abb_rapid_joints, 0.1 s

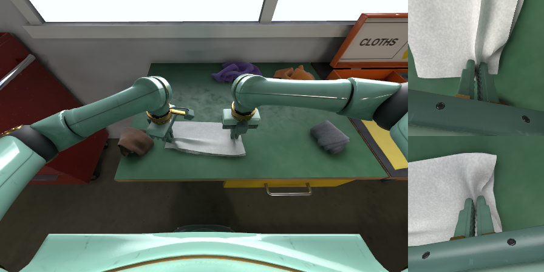R joints 89 32 -96 104 107 -97 102, 468 -114 818, 0 1 -100, 3 -100 -1, 5. L joints 68 32 -69 108 107 -124 8, 456 127 820, 0 0 -100, -97 25 0, 6. Torso joints 259. Base. Head 0 57. Camera 169 0 1279, 54 0 -84, 0 -100 0
T_ROB_R: MoveAbsJ [89.3,31.5,-95.5,104.3,106.6,-97.1,102.4], vmax, fine, tool0;
T_ROB_R: g_MoveTo 5.3;
T_ROB_L: MoveAbsJ [67.7,31.9,-69.0,108.2,107.2,-124.3,7.6], vmax, fine, tool0;
T_ROB_L: g_MoveTo 6.4;
Set_torso [258.5];
Set_base [0.0,0.0,0.0];
Set_head [0.0,57.2];

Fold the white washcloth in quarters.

T_ROB_R: MoveAbsJ [89.0,31.5,-95.6,104.1,106.3,-97.0,102.2], vmax, fine, tool0;
T_ROB_R: g_MoveTo 4.2;
T_ROB_L: MoveAbsJ [67.9,31.9,-69.0,108.2,107.4,-124.4,7.7], vmax, fine, tool0;
T_ROB_L: g_MoveTo 6.7;
Set_head [0.2,57.1];
